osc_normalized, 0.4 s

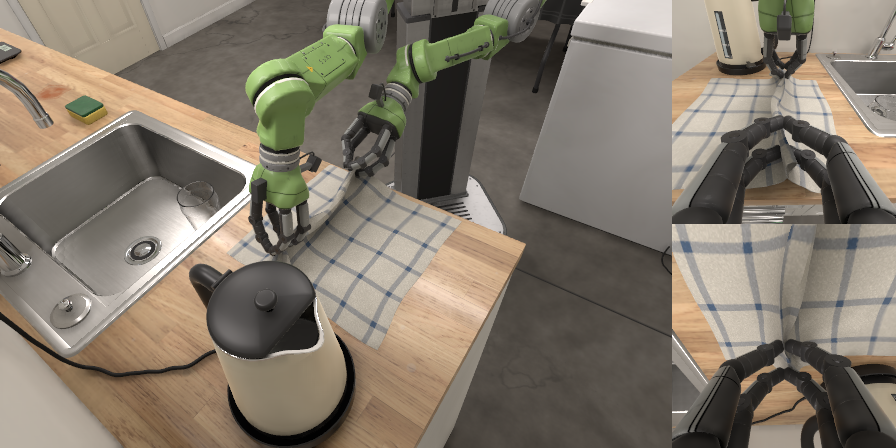R 637 -550 966, 19 -20 -96, 73 69 0, 0, tips 18 -6 148, 18 9 147, -18 5 148, -18 -5 147. L 486 -393 974, 62 -66 -42, -72 -69 0, 0, tips 18 4 147, 18 -5 147, -18 -8 143, -18 8 143. Camera 1114 -477 1511, -67 4 -74, 15 98 -9

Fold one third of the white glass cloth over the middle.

[0.000, 0.000, 0.000, 0.000, 0.000, 0.000, 1.00, 0.000, 0.000, 0.000, 0.000, 0.000, 0.000, 0.000, 0.000, 0.000, 0.000, 0.000, 0.000, 0.000, 0.000, 0.000, 0.000, 0.000, 0.000, 1.00, 0.000, 0.000, 0.000, 0.000, 0.000, 0.000, 0.000, 0.000, 0.000, 0.000, 0.000, 0.000]
